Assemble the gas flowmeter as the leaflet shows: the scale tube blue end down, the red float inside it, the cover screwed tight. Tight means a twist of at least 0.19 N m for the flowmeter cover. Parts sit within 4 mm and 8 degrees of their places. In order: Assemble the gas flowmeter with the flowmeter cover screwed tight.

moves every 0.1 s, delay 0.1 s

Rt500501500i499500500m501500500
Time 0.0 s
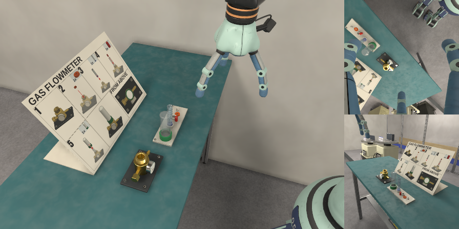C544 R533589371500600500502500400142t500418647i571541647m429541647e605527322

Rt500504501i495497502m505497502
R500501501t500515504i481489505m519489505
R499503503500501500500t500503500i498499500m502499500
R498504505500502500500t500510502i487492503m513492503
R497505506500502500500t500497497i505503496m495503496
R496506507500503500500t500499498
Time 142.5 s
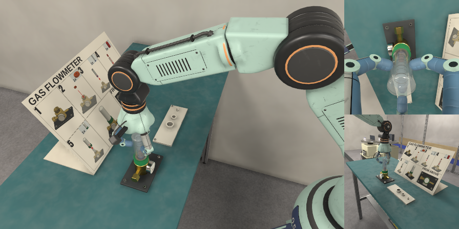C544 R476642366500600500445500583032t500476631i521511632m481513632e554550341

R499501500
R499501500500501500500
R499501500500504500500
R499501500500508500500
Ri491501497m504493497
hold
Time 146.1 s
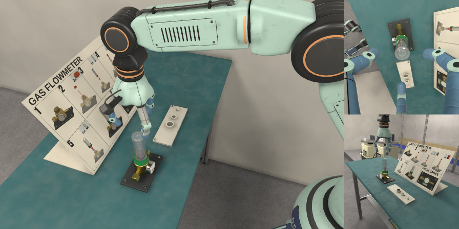C544 R477617366499600500451500587086t500449647i544525647m456525647e559546339

R508477499
R510479499t500495500i505503500m495503500
R513482500
R515485500t500495500i505503500m495503500
R517487499
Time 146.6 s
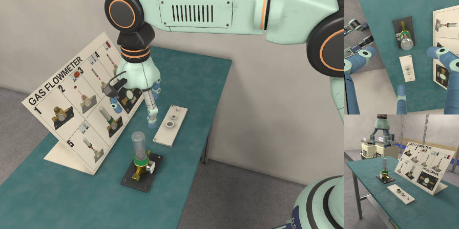C544 R482606366499600500451500587100t500442647i550529647m450529647e565542338

R517489499t500494500i505503500m495503500
R517493499
R516495499t500495500i505503500m495503500
R514496500
R512496500t500495500i505503500m495503500
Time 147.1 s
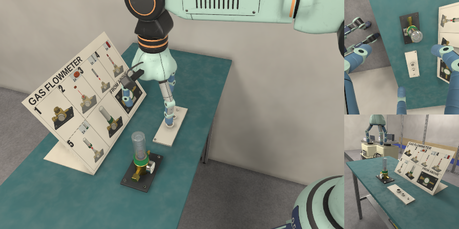C544 R491600366499600500451500587114t500435647i556532647m444533647e573537336

R510497500m497502499
R508498500t500495499i505503499m496502499
R505499500
R502500500t500497500
R501500500i501500500m499501500
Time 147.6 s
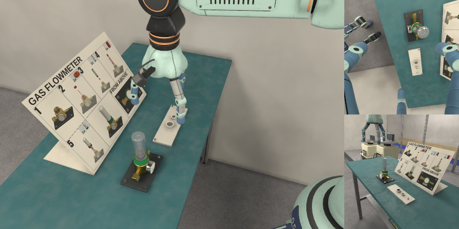C544 R496599366499600500451500587127t500428646i562536647m438536646e577535335

hold
hold
hold
hold
hold
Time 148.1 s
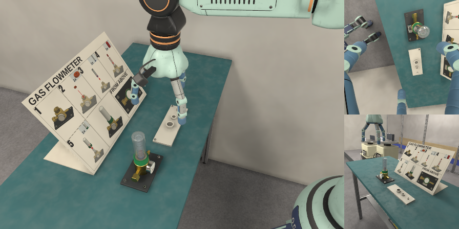C544 R496599366500600500451500587130t500427647i563536646m437537646e578535335

hold
hold
hold
hold
hold
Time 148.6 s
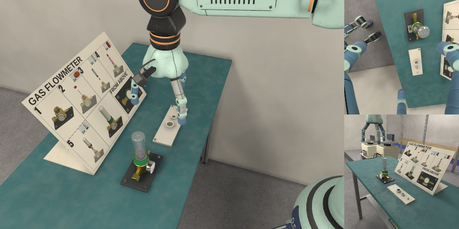C544 R496599366500600500451500587130t500427647i563536646m437537646e578535335

done
